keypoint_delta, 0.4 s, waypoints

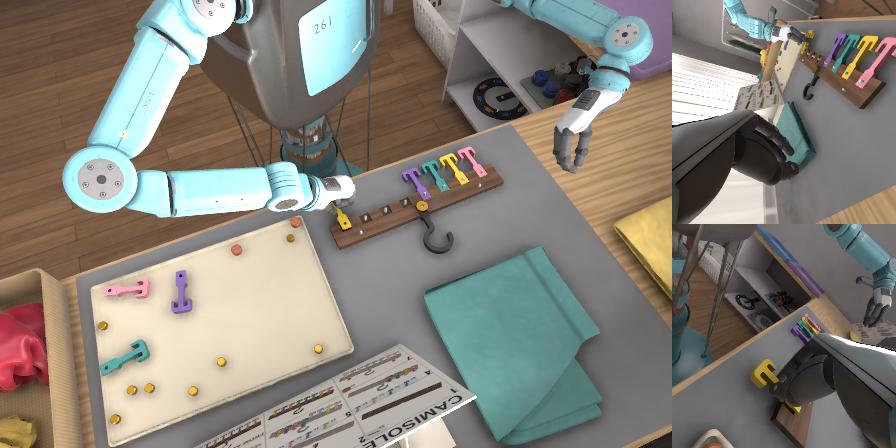R -34 851 518, 3 100 2, 87 -4 49, 0, tips 17 38 124, 16 56 125, 6 45 62. L 422 734 539, 18 86 -47, 86 10 51, 10, tips 15 -34 124, 21 -59 125, 4 -59 125. Base. Camera 880, -4 87 49, 100 5 0

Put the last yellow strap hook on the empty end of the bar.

R500503500500500500500500500t501521491i505478490m500500500 L500500500504501502496500498t500500500i500500500m500500500
